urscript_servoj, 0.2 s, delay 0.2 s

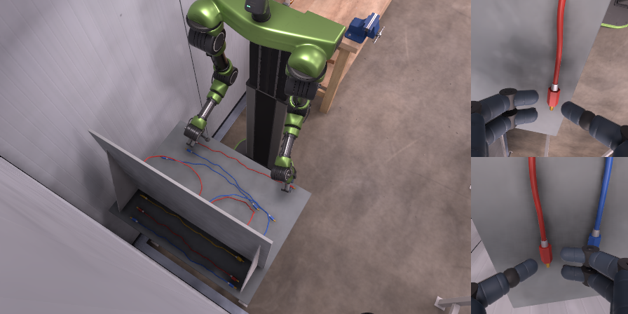R joints -1 -22 100 -14 -111 2, 254 -277 874, 12 -24 -96, 99 7 10, 25, tips 0 -22 129, 12 20 130, -12 20 130. L joints 16 -27 102 -19 -108 -6, 206 324 875, 6 26 -96, -99 -8 -9, 25, tips 0 22 130, 12 -20 131, -12 -20 131. Torso joints 828. Base. Camera 900 476 2692, -34 -25 -91, -54 84 -3
servoj([-0.0177, -0.3910, 1.7385, -0.2432, -1.9375, 0.0294]) # right
rq_move(205) # right
set_thumb([0.000, -0.022, 0.129]) # right
set_index([0.012, 0.020, 0.130]) # right
set_middle([-0.012, 0.020, 0.130]) # right
servoj([0.2721, -0.4629, 1.7836, -0.3255, -1.8909, -0.1026]) # left
rq_move(205) # left
set_thumb([0.000, 0.022, 0.130]) # left
set_index([0.012, -0.020, 0.131]) # left
set_middle([-0.012, -0.020, 0.131]) # left
set_torso([0.828])
set_base([0.000, 0.000, 0.0000])

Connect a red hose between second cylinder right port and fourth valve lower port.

servoj([-0.0181, -0.3872, 1.7322, -0.2429, -1.9351, 0.0301]) # right
servoj([0.2750, -0.4585, 1.7774, -0.3271, -1.8882, -0.1049]) # left
rq_move(204) # left
set_base([0.000, 0.000, -0.0001])
